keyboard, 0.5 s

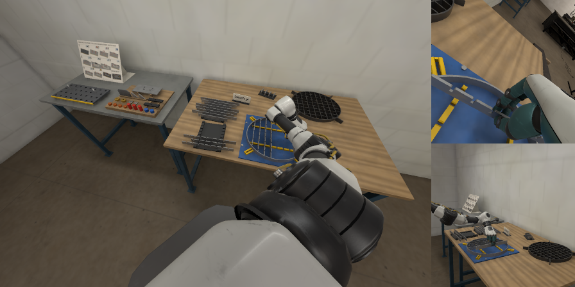R 444 622 547, 5 100 -2, 96 -5 -28, 0, tips 15 39 124, 24 53 125, 6 54 125, -10 42 56, -22 41 51. Base. Head -38 52. Camera 698, 0 79 61, 100 0 0

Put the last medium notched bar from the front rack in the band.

> f12
